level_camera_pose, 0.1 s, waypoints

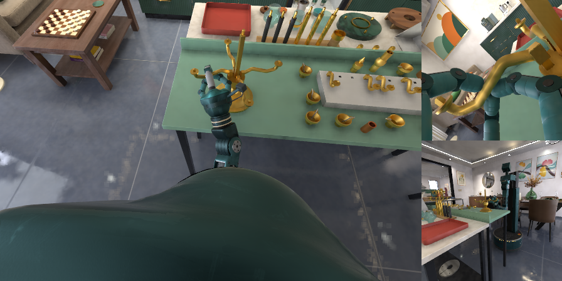R 0 424 465, -16 -9 98, 26 96 13, 7, tips 0 -19 137, 6 4 136, -7 4 134. Base. Camera 1301, 0 89 46, 100 0 0
R500606366484491598526596513007t500500500i500500500m500500500 B500500500

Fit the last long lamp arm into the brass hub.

R500606366485491598526596513000t500507496i493496494m506497495
